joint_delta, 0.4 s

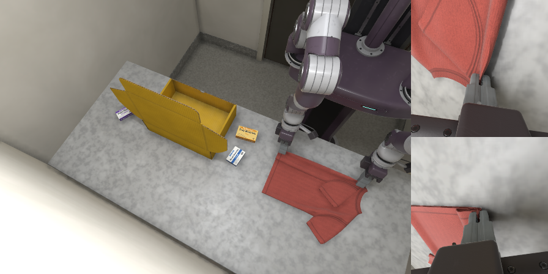R joints -17 32 59 112 1 -47 105, 311 -117 22, 39 10 -91, -92 1 -39, 3. L joints 0 37 53 118 -1 -53 -89, 307 187 23, 41 -1 -91, -91 -2 -41, 4. Torso joints 809. Base. Camera 761 -132 1047, -32 -26 -91, -47 88 -8

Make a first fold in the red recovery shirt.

R499499499502501503500510 L502499501501499498499515 B500500500
